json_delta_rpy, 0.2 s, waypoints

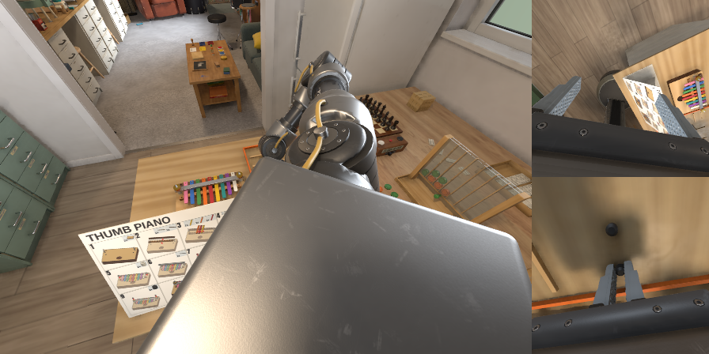R 221 -447 802, -1 0 -100, -67 75 1, 13. L 624 108 1279, 0 0 -100, 0 -100 0, 110. Head -66 52. Camera 81 -69 1499, 25 -56 -79, -91 -41 0

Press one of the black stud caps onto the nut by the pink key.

{"right": {"position": {"x": 4.1, "y": -1.4, "z": 27.9}, "grip": 0.00}, "left": {"position": {"x": 0.0, "y": 0.0, "z": 0.1}}, "head": {"pan": 0.1, "tilt": 0.0}}
